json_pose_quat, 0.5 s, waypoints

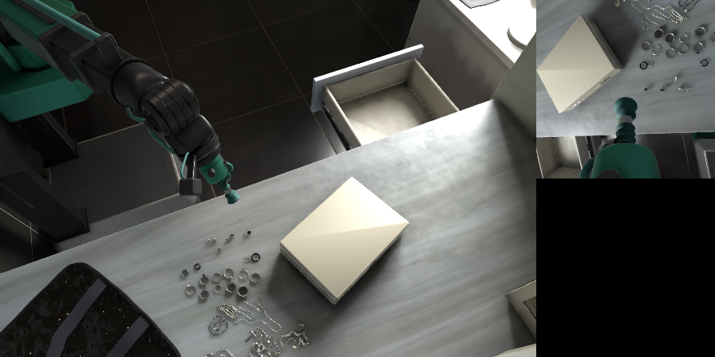R 377 -652 921, 24 -49 -84, -96 0 -27, 40. Camera 349 -963 1509, 14 48 -86, 93 -36 -4
{"arm": {"position": [0.377, -0.652, 0.921], "rotation": [0.083, 0.652, -0.703, 0.272], "gripper": 0.040}}

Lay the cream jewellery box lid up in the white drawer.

{"arm": {"position": [0.543, -0.736, 0.857], "rotation": [0.010, 0.708, -0.705, 0.039]}}
